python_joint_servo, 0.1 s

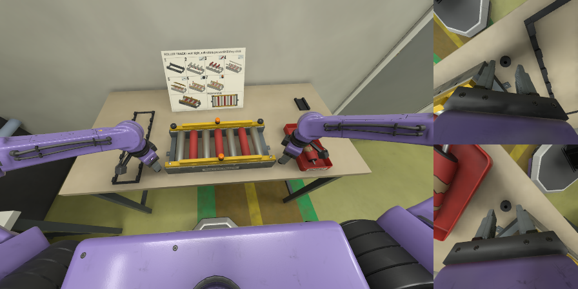R joints 152 55 7 126 -60 -61 7, 396 -321 55, 0 0 -100, -78 62 0, 44. L joints 127 61 38 128 -65 -77 41, 393 245 55, 0 0 -100, 63 78 0, 44. Torso joints 761. Base. Head -4 57. Camera 119 -4 613, 54 -4 -84, -6 -100 0
right.servo_j([2.646, 0.959, 0.118, 2.191, -1.042, -1.068, 0.118])
right.gripper.move(0.044)
left.servo_j([2.214, 1.057, 0.669, 2.231, -1.138, -1.342, 0.718])
left.gripper.move(0.044)
torso.move(0.761)
base.move(0.000, 0.000, 0.000)
head.move(-0.065, 1.000)

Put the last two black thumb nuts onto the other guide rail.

right.servo_j([2.568, 0.949, 0.133, 2.175, -1.099, -1.010, 0.127])
left.servo_j([2.161, 1.037, 0.657, 2.215, -1.201, -1.286, 0.715])
